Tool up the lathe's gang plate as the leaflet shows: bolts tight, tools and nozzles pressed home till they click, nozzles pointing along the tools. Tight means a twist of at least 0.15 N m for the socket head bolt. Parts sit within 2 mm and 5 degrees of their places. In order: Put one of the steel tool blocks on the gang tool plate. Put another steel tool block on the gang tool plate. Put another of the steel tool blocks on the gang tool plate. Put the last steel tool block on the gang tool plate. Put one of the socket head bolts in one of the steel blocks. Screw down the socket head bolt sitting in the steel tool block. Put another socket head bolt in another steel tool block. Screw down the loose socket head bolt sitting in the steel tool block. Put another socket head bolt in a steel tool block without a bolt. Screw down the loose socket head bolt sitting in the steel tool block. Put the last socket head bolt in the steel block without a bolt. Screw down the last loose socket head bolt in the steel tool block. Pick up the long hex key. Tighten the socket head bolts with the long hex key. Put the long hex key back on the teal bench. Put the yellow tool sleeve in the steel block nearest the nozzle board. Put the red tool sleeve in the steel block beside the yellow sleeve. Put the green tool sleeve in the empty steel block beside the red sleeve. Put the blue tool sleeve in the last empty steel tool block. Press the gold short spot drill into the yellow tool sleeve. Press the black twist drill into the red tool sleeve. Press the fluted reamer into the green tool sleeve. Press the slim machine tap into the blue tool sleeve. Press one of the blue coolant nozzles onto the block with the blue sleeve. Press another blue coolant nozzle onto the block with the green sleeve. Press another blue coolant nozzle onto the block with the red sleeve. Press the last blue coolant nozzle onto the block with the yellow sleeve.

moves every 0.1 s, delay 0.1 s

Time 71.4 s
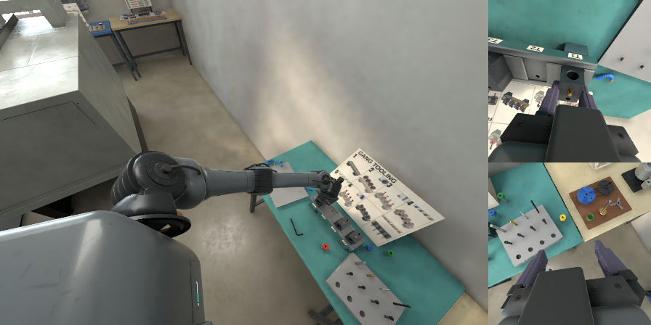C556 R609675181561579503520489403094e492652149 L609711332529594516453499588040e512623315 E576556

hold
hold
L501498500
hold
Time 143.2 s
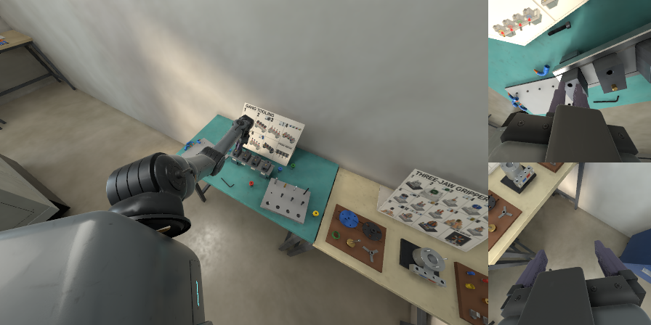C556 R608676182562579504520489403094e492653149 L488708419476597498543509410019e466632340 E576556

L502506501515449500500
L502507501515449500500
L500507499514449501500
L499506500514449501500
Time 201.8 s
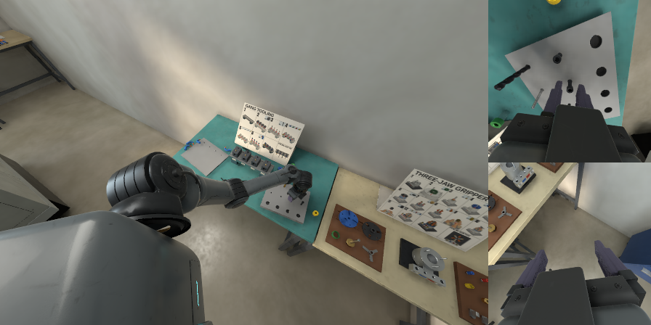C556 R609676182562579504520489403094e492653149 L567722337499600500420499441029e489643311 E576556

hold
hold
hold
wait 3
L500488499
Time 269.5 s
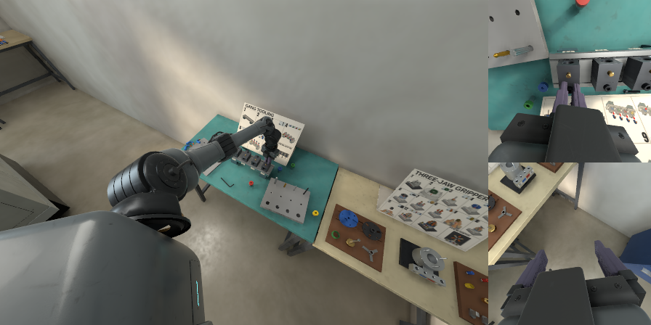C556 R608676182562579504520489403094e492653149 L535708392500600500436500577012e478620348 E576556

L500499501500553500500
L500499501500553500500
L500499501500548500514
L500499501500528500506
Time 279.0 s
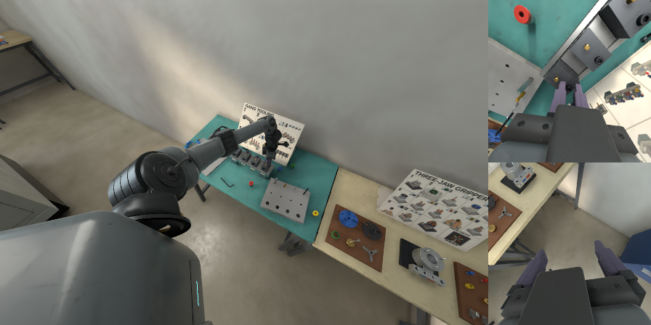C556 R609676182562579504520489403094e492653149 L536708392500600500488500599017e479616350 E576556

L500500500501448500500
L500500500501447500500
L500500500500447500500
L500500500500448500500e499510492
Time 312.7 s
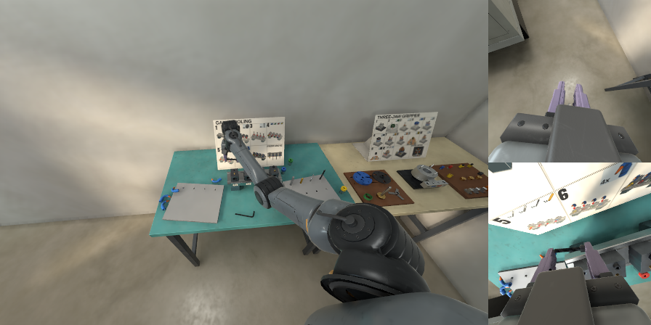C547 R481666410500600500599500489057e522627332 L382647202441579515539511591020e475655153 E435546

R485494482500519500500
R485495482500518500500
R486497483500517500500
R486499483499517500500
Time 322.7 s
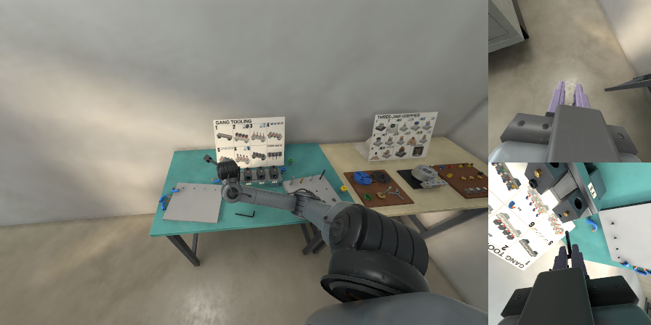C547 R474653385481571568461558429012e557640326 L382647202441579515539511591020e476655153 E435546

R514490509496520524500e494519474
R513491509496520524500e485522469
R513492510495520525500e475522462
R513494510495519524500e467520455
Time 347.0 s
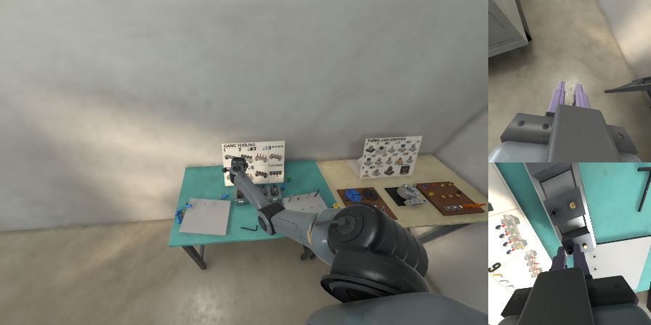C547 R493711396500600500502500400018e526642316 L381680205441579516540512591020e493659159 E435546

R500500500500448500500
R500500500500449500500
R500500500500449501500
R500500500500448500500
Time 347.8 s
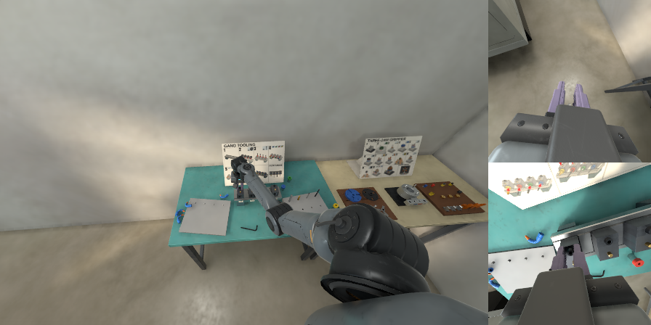C547 R493711396501600500600499507018e533644316 L381680205441579516540512591020e493659159 E435546

R500500500500448500500
R500501500499448500500e506492515
R499500501499448500500
R500499501500449500500
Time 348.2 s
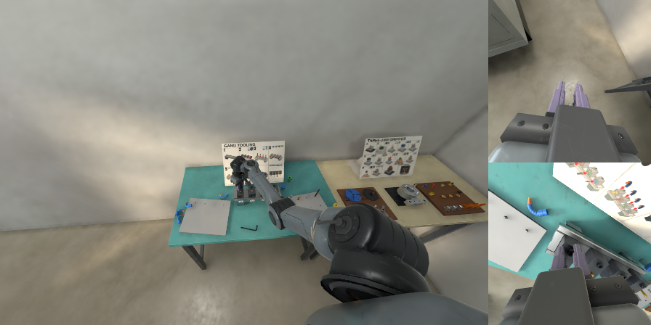C547 R493711396501600500564499577018e536642320 L381680205441579516540512591020e493659159 E435546

R500499500500448501500
R500500499499448500500
R500500500499448500500
R500500501500448500500
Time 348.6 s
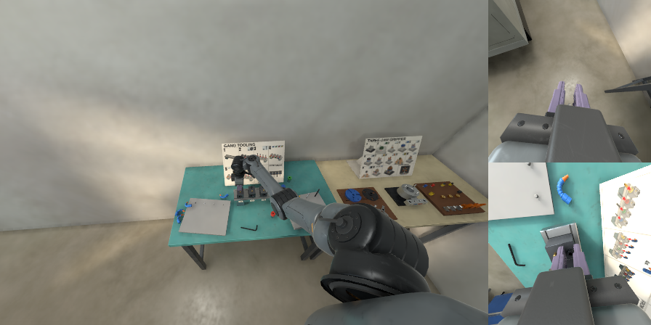C547 R493711396500600500488500599018e538637327 L381680205441579516540512591020e493658159 E435546

R500500500500448500500
R500500499499448500500
R500500500499461500500
R500500501500482500500
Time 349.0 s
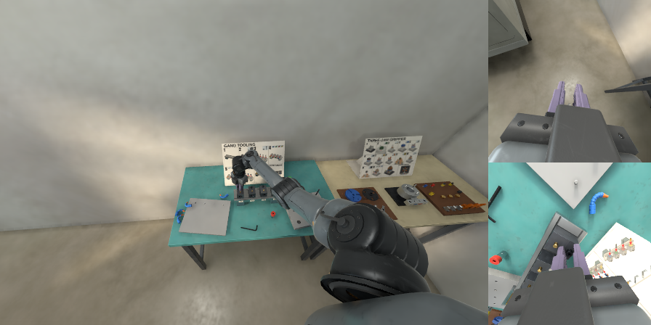C547 R493711396500600500422500562018e540631335 L381680205441579516540512591020e493659159 E435546

hold
hold
hold
R500500500500500500482
hold
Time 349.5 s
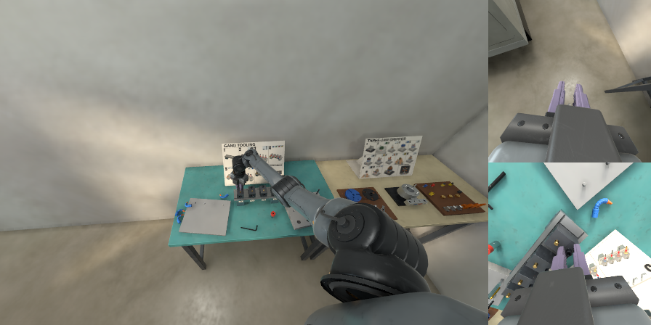C547 R493711396500600500416500555018e540630336 L381680205441579516540512591020e493659159 E435546

hold
hold
hold
hold
R498499501500513501500
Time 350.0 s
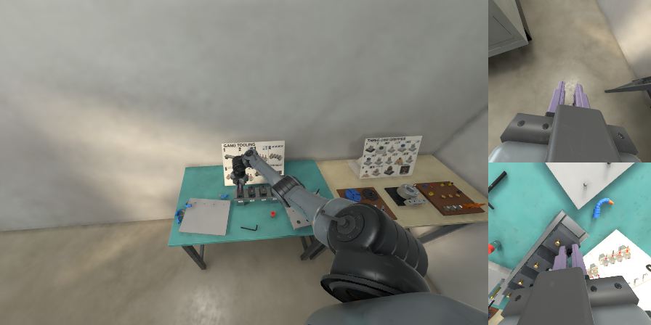C547 R494711396501600500416501555012e540630336 L381680205441579516540512591020e493658159 E435546

R498499501501535501500
R498499501501549500500e497514485
R498499501500553501500
R498499501500555501500
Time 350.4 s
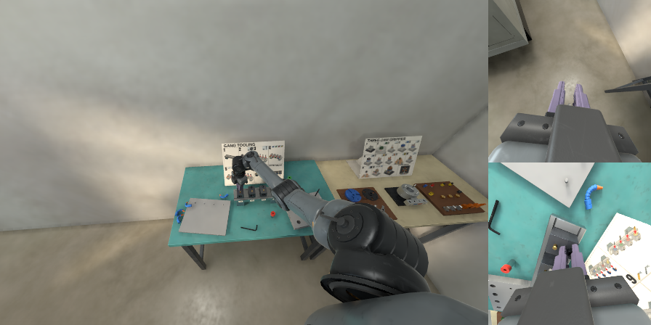C547 R494711396501600500448500585012e540633332 L381680204441579516540512591020e493658159 E435546

R498499501500555501500
R499499501501554501500
R499499500501554501500
R499499500500555501500
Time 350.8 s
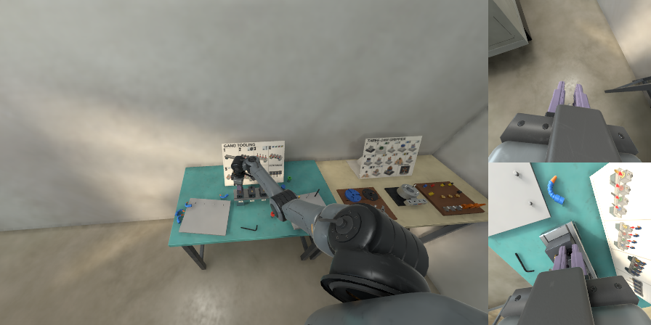C547 R493711396501600500528500596012e538639325 L381680204441579516540512591020e493658159 E435546

R499499500500555501500
R498499500500554501500
R498498500500554501500
R498498500500554501500
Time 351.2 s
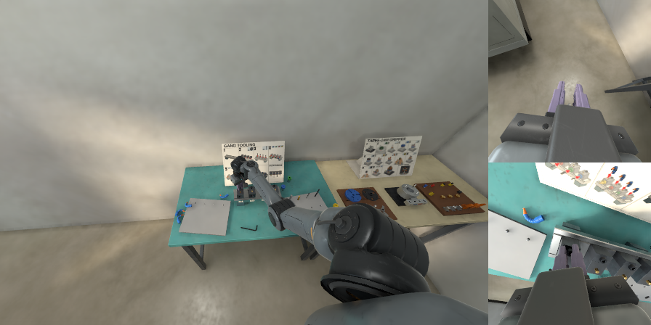C547 R494712396501600500589499545012e535643319 L381680205441579516540512591020e493659159 E435546

R498498500500555501500
R498498500500555501500
R498498500500554501500
R498498500500554501500
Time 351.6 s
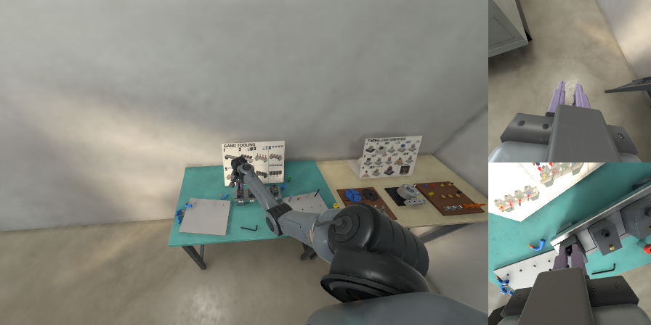C547 R494712396501600500593499464012e533645316 L381680205441579516540512591020e493658159 E435546

R498498500500554501500
R498498500501554501500
R498498500501555501500
R498498500500555501500
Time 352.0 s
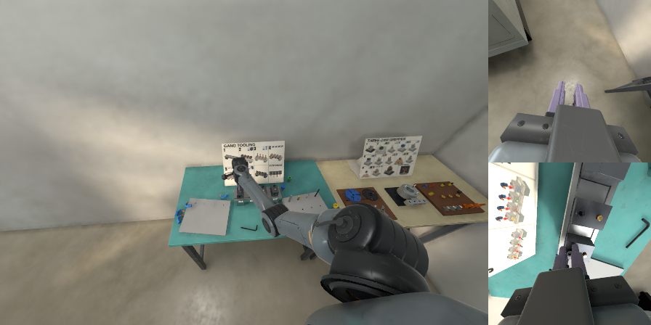C547 R494712396501600500537500407012e529644315 L381680205441579516540512591020e493658159 E435546

R498498500500554501500e488494503
R498498500500554501500
R498498500500555501500
R498498501500555501500
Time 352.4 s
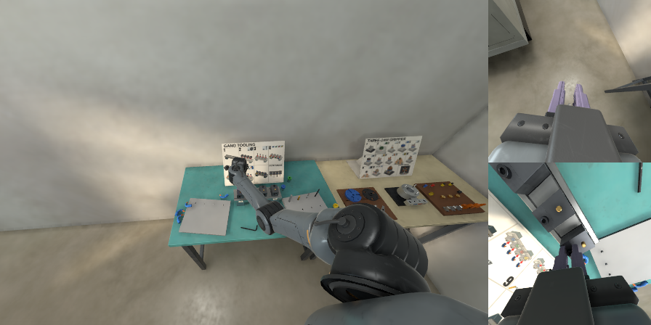C547 R494712396500600500457500410012e523641316 L381680205441579516540512591020e493659159 E435546

R498498501500554500500e483487506
R498498501501554500500
R499498501501554501500
R499498501500554501500
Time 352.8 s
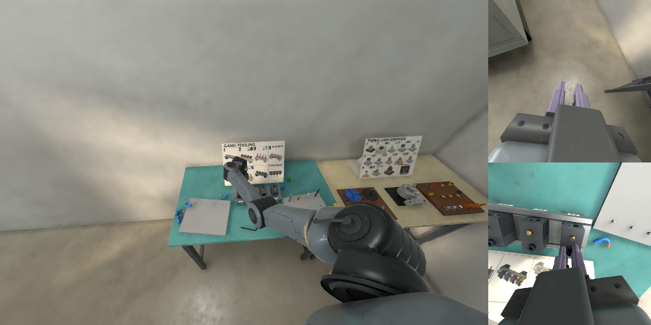C547 R494711396500600500404500471012e516635319 L381680204441579516540512591020e493659159 E435546

R499498501500554500500
R499498501500542500515
R499498500500521500506
hold
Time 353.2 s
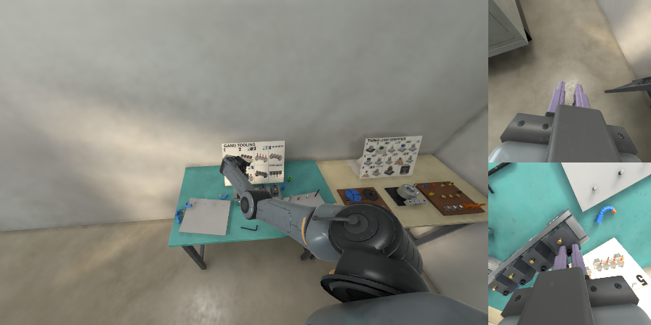C547 R493711396500600500410500543012e510628322 L381680205441579516540512591020e493659159 E435546

hold
hold
hold
R500500500500496500500e503504498
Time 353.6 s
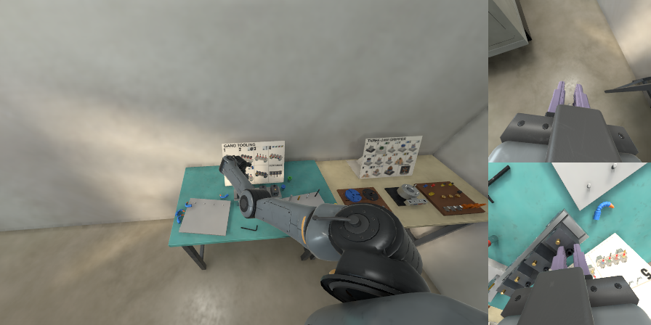C547 R493711396500600500412500548018e509628322 L381680205441579516540512591020e493659159 E435546

R500501501500489500500
R501502500500477500500
R500501500500461500500
R500500500500450500500e513515493
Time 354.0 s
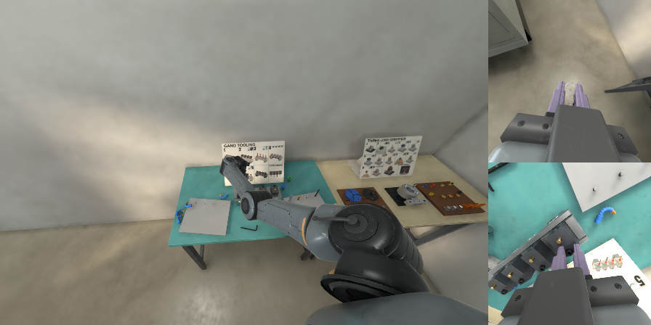C547 R493711396500600500405500531018e511630322 L381680205441579516540512591020e493659159 E435546

R500500500500448500500
R500500500500448500500
R500500500500448501500
R500500500499448501500e519515492
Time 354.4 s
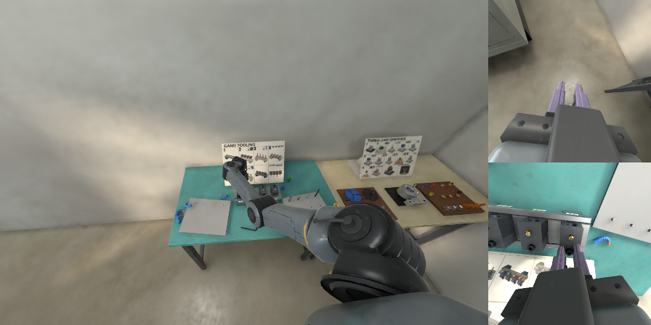C547 R493711396501600500411501454018e517636319 L381680205441579516540512591020e493659159 E435546

R500500500500448500500
R500500500500448500500
R500500500500448500500
R500500501500448501500
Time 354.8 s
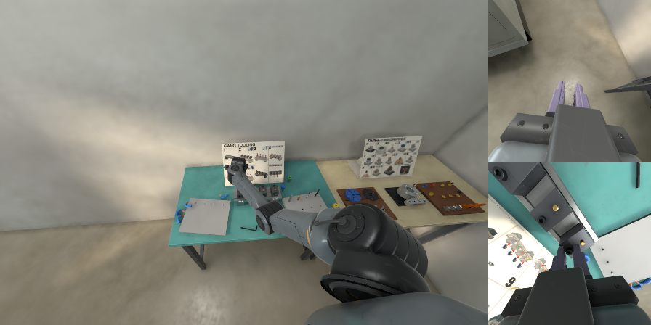C547 R493711396500600500472500404018e525642316 L381680205441579516540512591020e493659159 E435546

R500500500500448501500
R500500500500448500500
R500501500500448500500
R500500501500449500500
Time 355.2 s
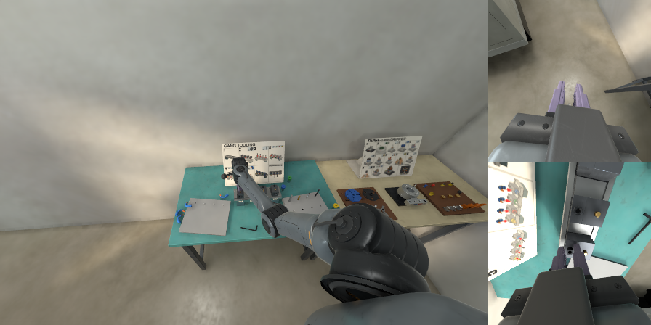C547 R493711396500600500551500414018e530644315 L381680205441579516540512591020e493659159 E435546

R500500500499449500500
R500500500499448500500
R500500501500448500500
R500500500500448500500
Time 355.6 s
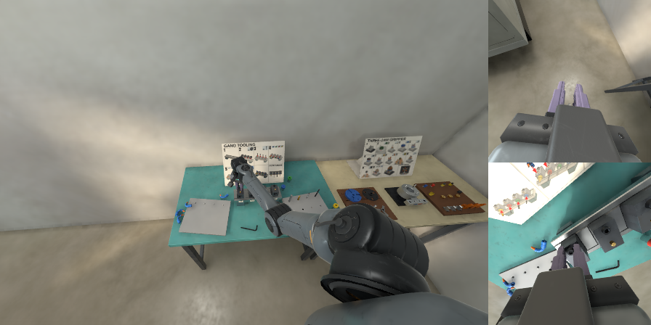C547 R493711396501600500597499477018e533645316 L381680205441579516540512591020e493659159 E435546

R500500499499448500500
R500500500499448500500e506494512
R500500501500448501500
R500499501500448501500
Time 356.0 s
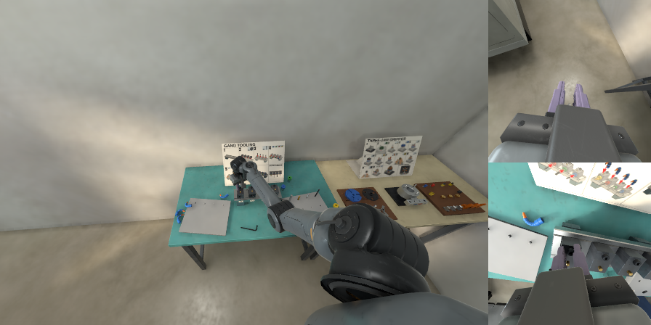C547 R493711396501600500584499554018e535643319 L381680205441579516540512591020e493659159 E435546

R499500500499448500500
R499500500500448500500
R500499500500448500500
R501500500499448500500
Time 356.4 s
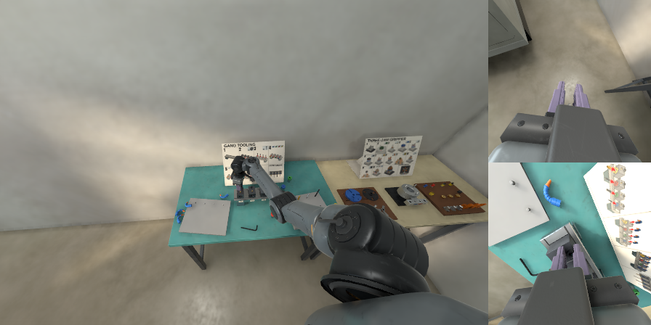C547 R493711396500600501518499598018e538639326 L381680205441579516540512591020e493659159 E435546

R500500501499448500500
R500499501500448500500
R500500499500448500500
R500500499500461500500
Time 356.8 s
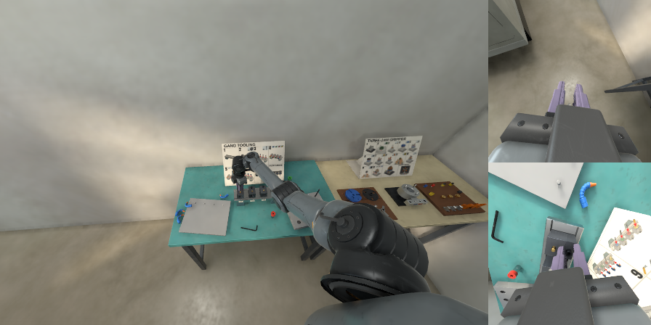C547 R493711396500600500441500581018e540632333 L381680205441579516540511591020e493659159 E435546

R500500500500482500500
hold
hold
hold
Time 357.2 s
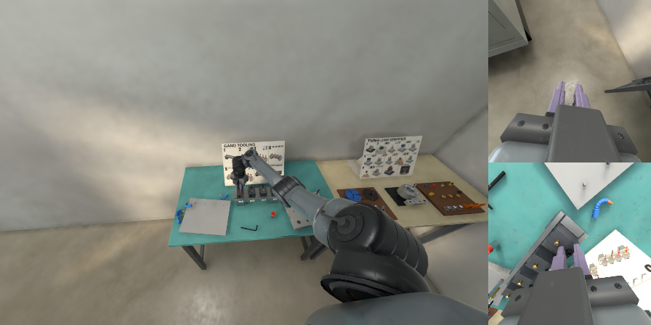C547 R493711396500600500416500555018e541630336 L381680205441579516540512591020e493659159 E435546

R500500500500500500482
hold
hold
hold
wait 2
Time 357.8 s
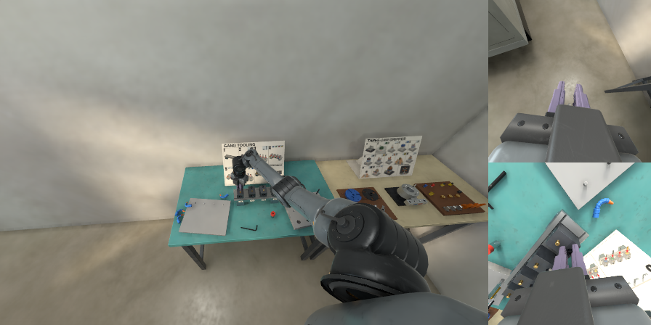C547 R494711396500600500416500555012e541630336 L381680204441579516540512591020e493659159 E435546

R498500501500513500500
R498500501500535501500
R498500501500549501500
R498499501500553501500e496515484
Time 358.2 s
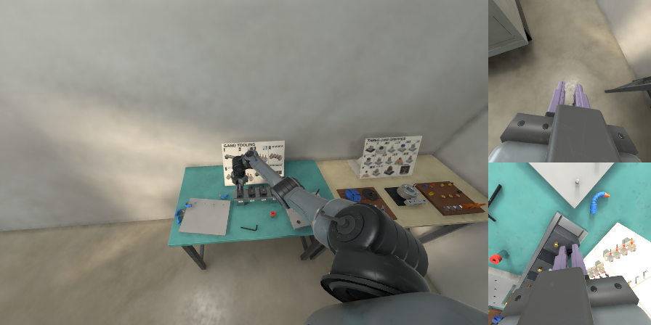C547 R494711396500600500432500574012e540631334 L381680205441579516540512591020e493658159 E435546

R499499501501554500500
R499499501501555500500
R499499501500555501500
R499499500500554501500
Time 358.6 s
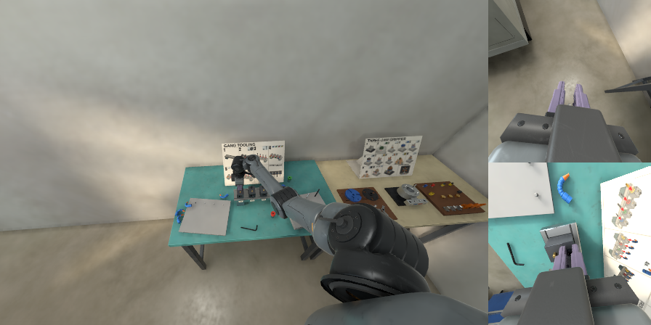C547 R493711396501600500507500600012e538637327 L381680205441579516540512591020e493658159 E435546

R499499500500554501500
R499499500500555501500
R499499500500555501500
R499499500500554501500
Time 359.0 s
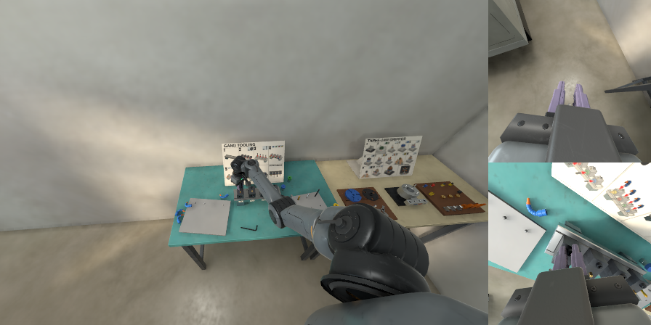C547 R494711396501600500578500562012e536642321 L381680205441579516540512591020e493658158 E435546

R498499499500554501500
R498499499500555501500
R498499499500555501500
R498499499500554501500
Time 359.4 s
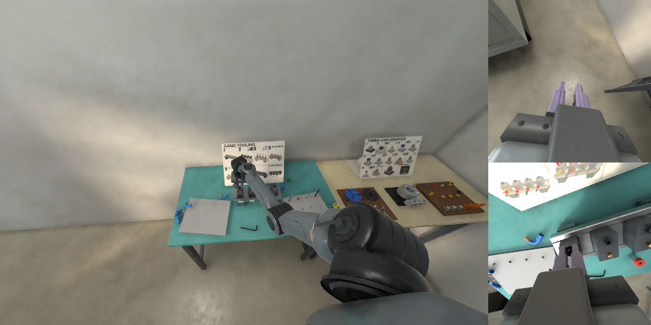C547 R494711396500600500599500484012e533644316 L381680205441579516540512591020e493658158 E435546

R498499499500554501500
R498499499500554501500
R498499500500554501500
R497499500500554501500
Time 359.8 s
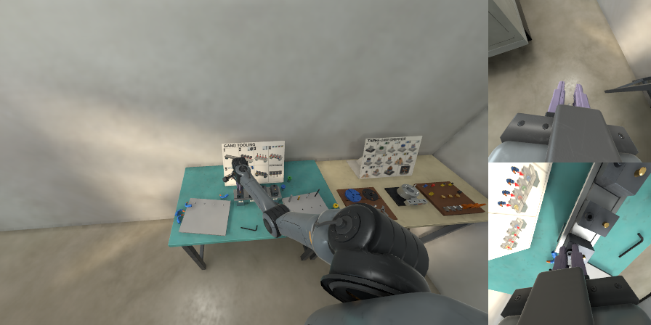C547 R494712396500600500555500417012e530644315 L381680205441579516540512591020e493658159 E435546

R497499500500555501500
R497499500500555501500
R498499500500554501500e487492503
R498499500501554501500
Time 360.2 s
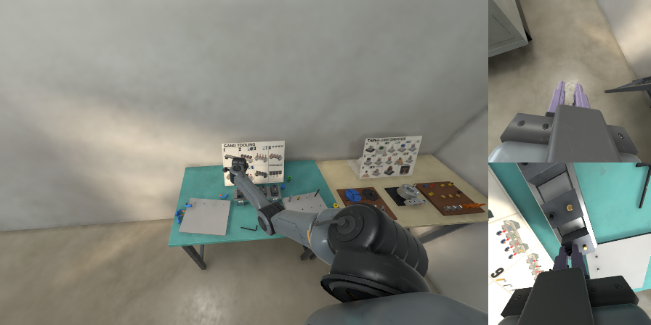C547 R494712396500600500476500403012e525642316 L381680205441579516540512591020e493658159 E435546

R498499501501555501500
R498499501500554500500
R498499501500554500500e482485508
R498499501501554501500
